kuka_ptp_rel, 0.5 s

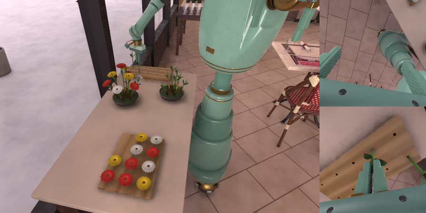R joints 33 70 -71 82 92 -61 2, 330 -503 934, 0 0 -100, 46 -89 1, 5. L joints 5 136 0 117 161 -90 46, 312 386 1394, 0 0 -100, 0 -100 0, 110. Torso joints 547. Base. Camera 817 686 1551, -38 -68 -63, -87 49 0

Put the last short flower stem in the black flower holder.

R: PTP_REL {A1 4.85, A2 -2.02, A3 0.37, A4 8.87, A5 7.33, A6 -14.07, A7 12.10}
R: GRIP(0.0)
